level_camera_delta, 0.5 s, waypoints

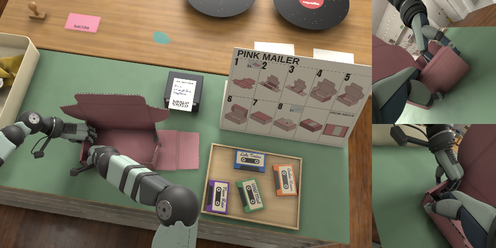R -285 1066 295, -25 91 -34, -26 27 93, 32, tips 31 45 100, 22 89 104, 3 90 105, -14 84 104. L -314 1081 384, 23 97 1, -97 23 -4, 5, tips 12 -27 104, 17 -44 105, 3 -45 105, -11 -46 103. Base. Camera 1100, 1 92 38, 100 -1 0

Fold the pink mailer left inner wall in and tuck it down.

R500504498498500501485t498506497i503500500m500500500r498494501 L500506500500500500495t502485495i499506497m500503498r501505498 B499500500
